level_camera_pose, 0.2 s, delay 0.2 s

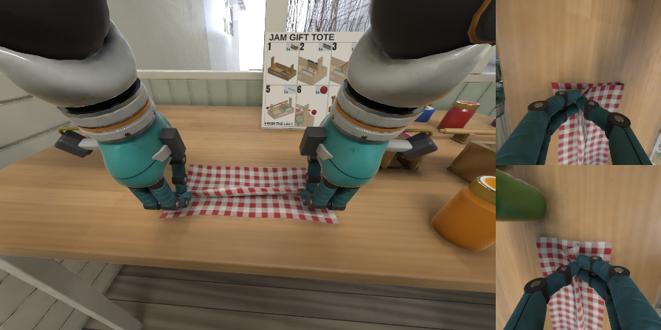R 107 191 199, 2 94 35, -3 35 -94, 0, tips 0 -7 146, 12 6 147, -12 4 147. L -113 191 198, 1 94 34, 4 -34 94, 0, tips 0 6 146, 12 -6 147, -12 -6 147. Base. Head 5 35. Camera 220, 0 57 82, 100 0 0
R527548300502594535497535406000t500500500i500500500m500500500 L472548300501594534504466594000t500500500i500500500m500500500 B500500500 E500500

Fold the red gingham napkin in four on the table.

R527548300502594535497535406040t500478500i500522500m500524500 L472548300501594534504466594040t500523499i500477500m500478500
